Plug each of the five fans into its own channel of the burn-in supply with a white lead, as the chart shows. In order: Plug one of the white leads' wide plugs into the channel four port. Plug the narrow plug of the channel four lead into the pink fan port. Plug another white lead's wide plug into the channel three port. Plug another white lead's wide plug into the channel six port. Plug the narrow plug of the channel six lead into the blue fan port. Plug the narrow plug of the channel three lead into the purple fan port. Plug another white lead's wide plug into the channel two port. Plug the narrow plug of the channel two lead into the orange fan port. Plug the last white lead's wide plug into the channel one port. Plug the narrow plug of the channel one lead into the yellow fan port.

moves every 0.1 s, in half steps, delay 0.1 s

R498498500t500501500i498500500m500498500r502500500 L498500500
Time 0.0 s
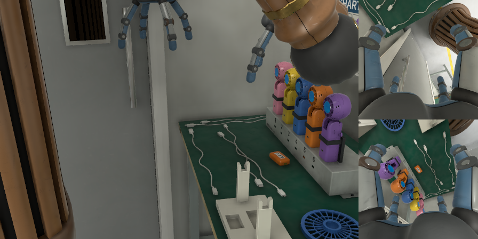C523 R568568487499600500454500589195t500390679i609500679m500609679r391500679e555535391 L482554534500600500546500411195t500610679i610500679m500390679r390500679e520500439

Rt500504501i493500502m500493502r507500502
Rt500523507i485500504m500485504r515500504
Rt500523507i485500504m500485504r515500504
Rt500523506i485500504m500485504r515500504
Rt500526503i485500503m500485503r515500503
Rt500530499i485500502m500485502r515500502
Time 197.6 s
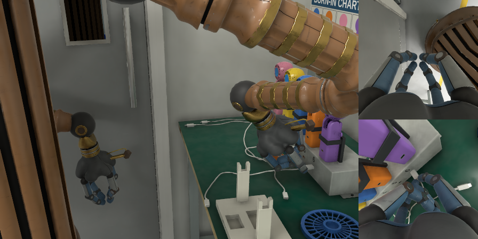C523 R583639486560580509421560488000t500534614i511501680m499491639r490501680e583549391 L432683519513599509582494443015t500518679i518500678m500482679r483500678e329575494

R498500498
R496498496
hold
hold
Ri498506498r499506499
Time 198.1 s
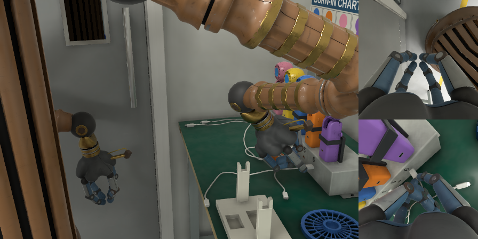C523 R582639485560579509421561488000t500534614i511497680m499492639r490497680e583549391 L433683519513599509582494443015t500518679i518500678m500482679r483500678e329574494

Rt500500506i497509498r496508501
Ri506505501r494505501
Rt500500507i506499501r494499501
Ri506496501r494495501
Ri506497500r495496500
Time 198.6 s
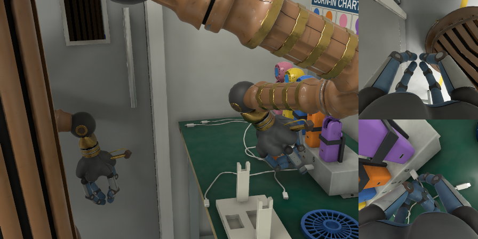C523 R583639485560579508422561488000t500534614i514502680m499491639r485502681e583549391 L433683519513599509582494443015t500518679i518500678m500482679r483500678e328574494

Rt500499505i505499500r496499500
Rt500499504r498501499
Ri502500500r499501499
Rt500500505r501501498
Rt500500506i500501499
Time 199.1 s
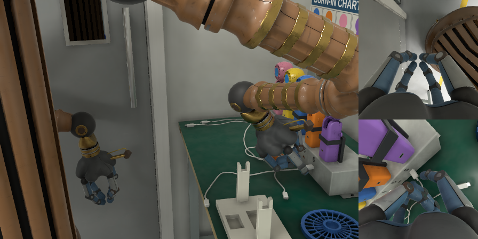C523 R583639485560579508422561488000t500534614i520500679m499491639r481500679e583549391 L432683519513599509582494443015t500518679i518500678m500482679r483500678e328574494

hold
Rt500500507
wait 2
R490484499500500502500t500500505
R479470496500500504500t500499504
R471466495498500504500
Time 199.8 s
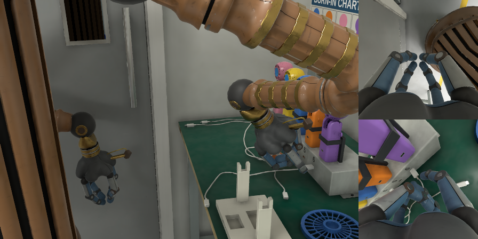C523 R581637485559580509421560488000t500534615i520500679m499492640r481500679e583549391 L432683519513599509582494443015t500518679i518500678m500482679r483500678e328574494

R465468494t500500505
R451470493500502502500t500500506
R437472495500504500500t500500507
R420484503500514500500t500500507
R409496510500524502500
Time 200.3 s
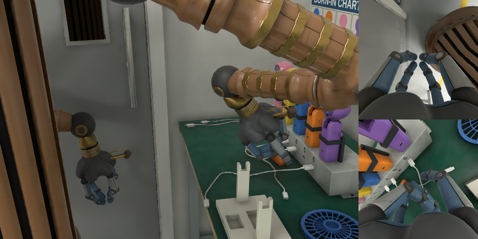C523 R568629484558581507420558490000t500534614i520500679m499491639r481500679e583549393 L432683519513599509582494443015t500518679i518500678m500482679r483500678e328574494

R403506512498530502500
R403510512498534500500t500500505e462546597
R407512510500534500500t500499504e483496621
R415510511500532500500e494462629
R415512511498532502500t500500505e485460626
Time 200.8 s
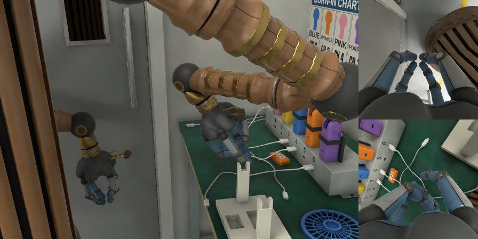C523 R542631486556582491419557514000t500534614i520500679m499491639r481500679e575560416 L432683519513599509582494443015t500518679i518500678m500482679r483500678e328574493

R411514510498532504500t500500506e472476612
R414522507500528504500t500500507e463494588
R426530502500524502500t500500507e463498572
R443530498500518502500e472494557
R458526498500512502500e481490544
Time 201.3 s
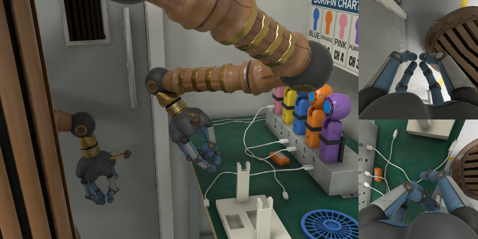C523 R520637488552582477425557534000t500534614i520500679m499491639r481500679e566555444 L432683519513599509582494443015t500518679i518500678m500482679r483500678e328574493

R476516499t500500505e489492525
Rt500499504e499494506
hold
R500500496500500502500t500500505
Rt500500506
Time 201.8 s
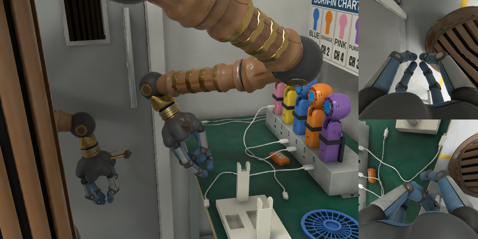C523 R515640488550583475426556537000t500534614i520500679m499491639r481500679e563554450 L432683519513599509582494443015t500518679i518500678m500482679r483500678e328574493

R500498498t500500507
Rt500500507
hold
hold
Rt500500505i494500500r506500500
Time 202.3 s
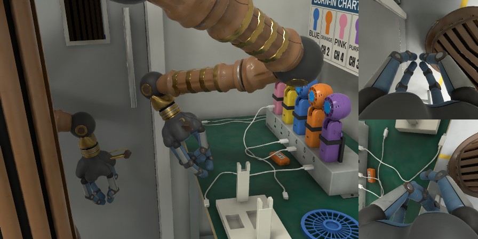C523 R515640488550583475426556537000t500534615i520500679m499492640r481500679e564554450 L432683519513599509582494443015t500518679i518500678m500482679r483500678e328574493

Rt500499504
Ri494500499r506500499
Rt500500505i494500499r506500499
Rt500500506i494500499
Rt500500507
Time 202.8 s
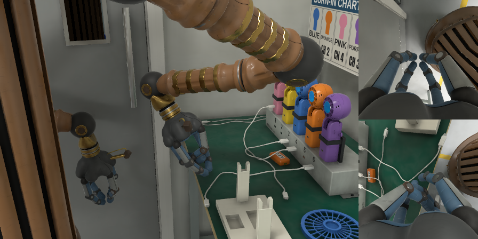C523 R515640488550583475426556537000t500534614i513500679m499491639r488500679e564554450 L432683519513599509582494443015t500518679i518500678m500482679r483500678e328574493

Rt500500507i498500500r502500500
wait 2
Rt500500505
Rt500499504
hold
R500500496t500500505
Rt500500506
hold
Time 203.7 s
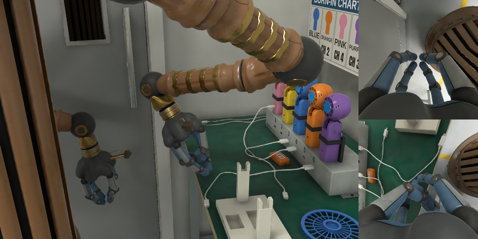C523 R515640488550583475426556537000t500534614i510500678m499491639r490500679e564554450 L432683519513599509582494443015t500518679i518500678m500482679r483500678e328574493

Rt500500507
hold
R507502493e506488501
R521510486t500500505e517470504
R524514483t500499504e517466506
R517514488e511474507
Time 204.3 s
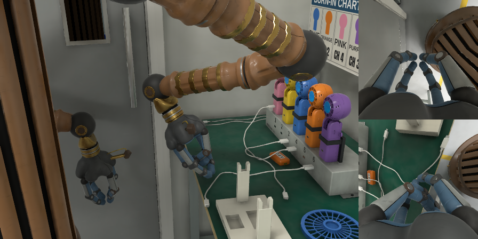C523 R518642486550583475426556537000t500534615i510500678m499492640r490500679e565551450 L432683519513599509582494443015t500518679i518500678m500482679r483500678e328574493

R507512493t500500505e505480510
R504512496t500500506e499482514
R500510498e497488512
R500510500t500500507e497498506
R507508507e498498504
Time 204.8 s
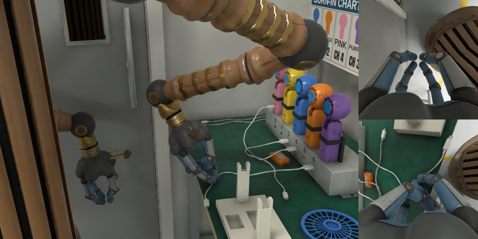C523 R520645485550583475426556537000t500534614i510499679m499491639r491499679e566545453 L432683519513599509582494443015t500518679i518500678m500482679r483500678e328574493

R514506521500496500500
R522504536500492500500t500500505
R525504550502488502500t500499504i496505499
R524502558502486502500i494507498
R518502558502484500500t500500505i493510498
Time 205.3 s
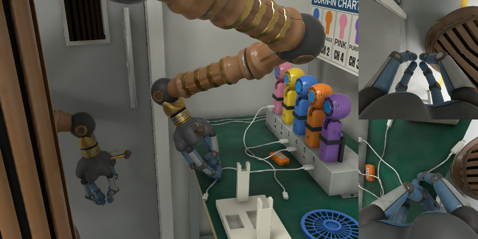C523 R524646494551583477423556531000t500534614i512497680m499492639r494498677e565543456 L432683519513599509582494443015t500518679i518500678m500482679r483500678e329575494

R514490553502486500500t500500506i492510497
R510470541504488500500t500500507i492510497
R507456523502492500500t500500507i497502498
R503450508502496500500i502495500e511466505
R500462500i503494501
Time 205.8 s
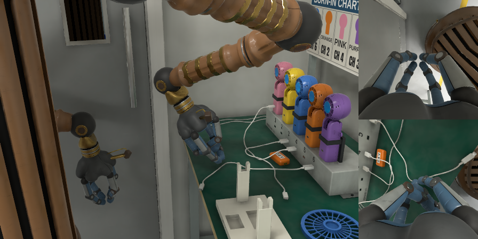C523 R527639505553583483420556524000t500534614i506506678m499491639r490500679e565537461 L432683519513599509582494443015t500518679i518500678m500482679r483500678e328575493

R500482498t500499505i503495501
Rt500499504
R500498498
Rt500500505
R493502489500504500500t500500506
R481508474500514500500t500500507
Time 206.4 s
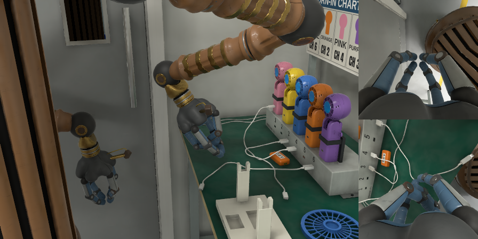C523 R527635505553583483421556524000t500534614i509500679m499491639r490500679e566533461 L432683519513599509582494443015t500518679i518500678m500482679r483500678e328574493

R474512465500520500500t500500507
R474514463500520500500e492518501
R472514463500520500500e491498513
R472514463500520500500t500500505e491500511
R476514466500518500500t500499504e492514501
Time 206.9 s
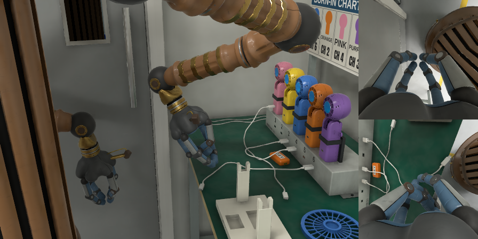C523 R520639496549583474426556538000t500534615i510500679m499492640r490500679e564538461 L432683519513599509582494443015t500518679i518500678m500482679r483500678e328575493

R481514472500514500500
R488512479500508500500t500500505
R493512487498504500500t500500506
R495512492t500500507
R497510494t500500507
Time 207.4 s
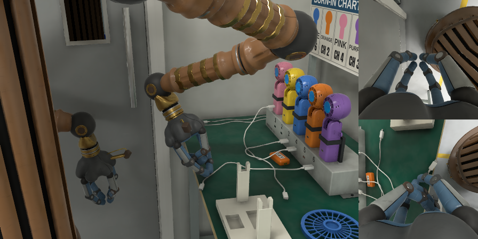C523 R516643490547583469430556544000t500534614i510500679m499491639r490500679e563542461 L432683519513599509582494443015t500518679i518500678m500482679r483500678e328574493

R498510496
R497512494
R497510494t500500505
R498506496t500499504
Ri501501500
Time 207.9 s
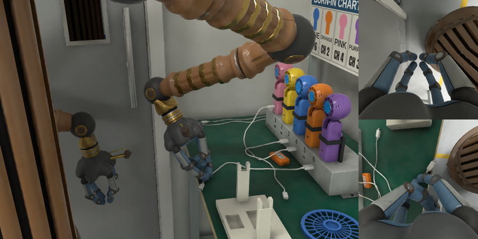C523 R515646490547583469430556544000t500534615i509499679m499492640r490499679e562544461 L432683519513599509582494443015t500518679i518500678m500482679r483500678e328574493

Rt500500505i502502501r500503501
Rt500500506i503503502r500504501
Ri503504502r500506501
Rt500500507i504505502r499507501
Ri504506501r498508500
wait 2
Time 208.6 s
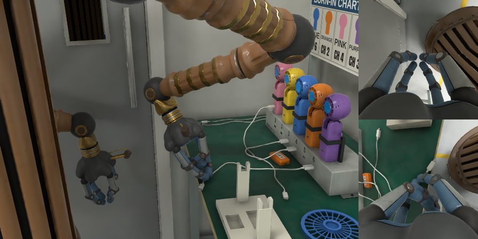C523 R516646490548582469430557544000t500534615i510500678m499492640r491500679e562544461 L432683519513599509582494443015t500518679i518500678m500482679r483500678e328575493

hold
hold
hold
hold
hold
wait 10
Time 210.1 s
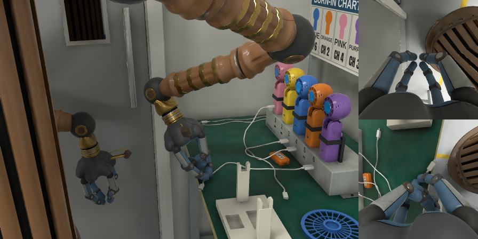C523 R516646490548582469430557544000t500535614i510500678m499492639r491500678e562544461 L432683519513599509582494443015t500518679i518500678m500482679r483500678e328574493

hold
hold
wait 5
R502504502502498502500
R513504509502492502500
R524504520500482502500i499500500r499499501
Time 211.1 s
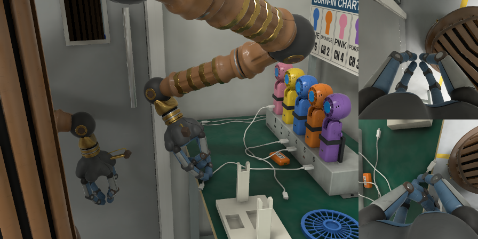C523 R516646490548583470430556544000t500535614i511500678m499492639r491501678e562543461 L432683519513599509582494443015t500518679i518500678m500482679r483500678e328574493

R535504528500476500500i496499499r496495503
R540504532502472500500t500499505i494499499r493492504
R536502532502468500500t500499504i494500498r492493504e507464511
R525500531502464500500i495503499r492497504e507472507
R517500530502464500500t500500505i498505500r495503502e506484501
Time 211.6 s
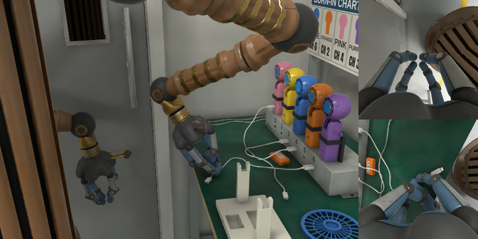C523 R524646498553583481422556527000t500534614i507498678m499492640r489495680e563537463 L432683519513599509582494443015t500518679i518500678m500482679r483500678e328575494

R513490529502466500500t500500506i503506502r499509500e508478501
R513476529500468500500i508507503r503510498
R510464521500476500500t500500507i506502501r505507497
R505454510502488502500i503497500r504500498
R502462500502496500500i500495499r502497499
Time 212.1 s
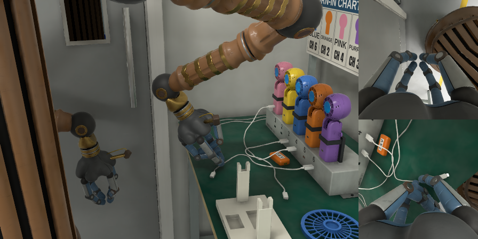C523 R528641507556583497417556502000t500534614i510505680m499491639r488503679e566529464 L432683519513599509582494443015t500518679i518500678m500482679r483500678e328574493

R500482498t500499505i499496500
R498496498500500500500t500499504
hold
Rt500500505
Rt500500506i502500500r498499500
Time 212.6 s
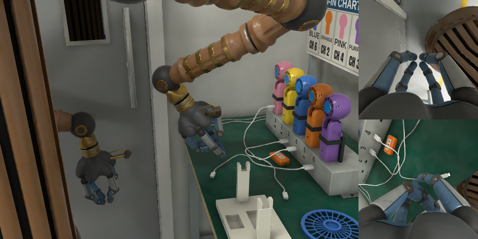C523 R528637507556583499417556501000t500534614i510500679m499491639r490501679e567526463 L432683519513599509582494443015t500518679i518500678m500482679r483500678e328574493

hold
Rt500500507
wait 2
Rt500500505
Rt500499504
hold
Rt500500505
Rt500500506
hold
Rt500500507
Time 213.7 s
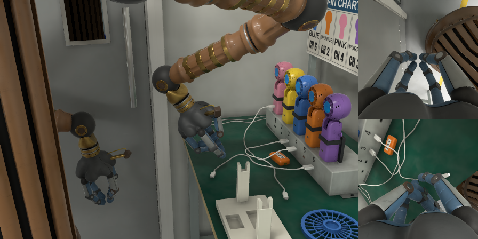C523 R528637507556583499417556501000t500534614i512500679m499491639r488500679e567526463 L432683519513599509582494443015t500518679i518500678m500482679r483500678e328574493

hold
R500498498500508500500
R498500498500524500500t500499505
R498502498500538500500t500499504e488528503
R498502496500548498500
R498502496500554498500t500500505
